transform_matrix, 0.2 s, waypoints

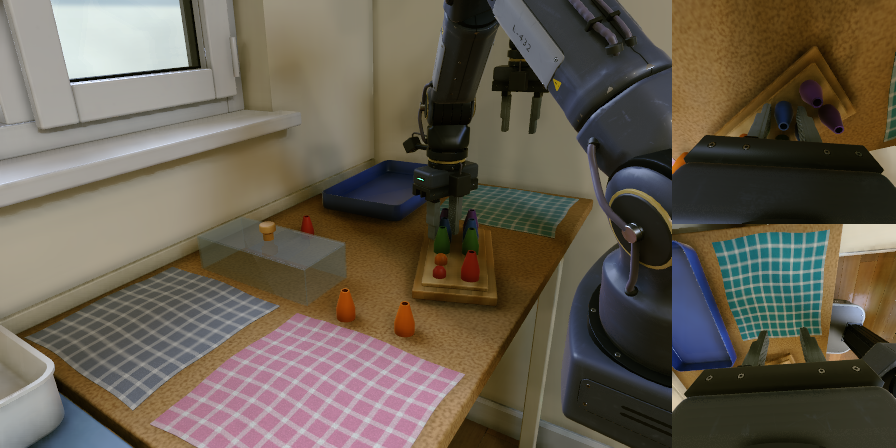R 442 -330 191, 0 0 -100, -99 -14 0, 45. L 447 -54 47, 0 0 -100, -29 -96 0, 36. Base. Camera 24 669 397, 64 -67 -37, -73 -68 -4
right matrix: 0.143 -0.990 -0.001 0.442 -0.990 -0.143 -0.004 -0.330 0.003 0.002 -1.000 0.191; gripper: 0.045
left matrix: 0.957 -0.290 -0.001 0.447 -0.290 -0.957 0.004 -0.054 -0.002 -0.004 -1.000 0.047; gripper: 0.036
base: 0.000 0.000 0.000

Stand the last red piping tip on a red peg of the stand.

left matrix: 0.957 -0.291 0.001 0.448 -0.291 -0.957 0.003 -0.055 0.000 -0.004 -1.000 0.074
